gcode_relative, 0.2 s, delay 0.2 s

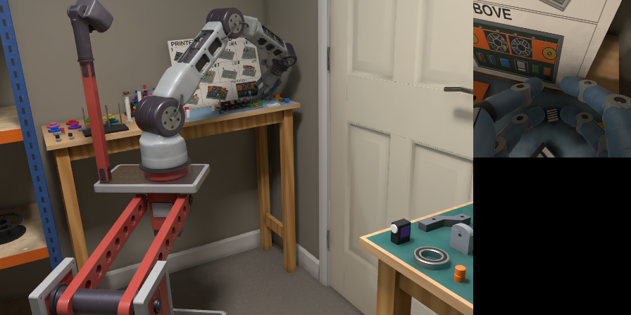R 998 -258 883, 50 50 -71, 75 -66 5, 17, tips 18 -16 147, 18 17 147, -18 16 147, -18 -16 147. Base. Camera -1076 -506 1272, 93 17 -32, 16 -98 -6

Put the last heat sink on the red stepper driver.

G91 G1 X0.2 Y0.0 Z-1.3 A0.0 B0.0 C0.0 S2.9
M100 (thumb) 0.0 2.2 0.0
M100 (index) 0.0 -2.4 0.1
M100 (middle) 0.0 -2.4 0.1
M100 (ring) 0.0 1.7 0.1
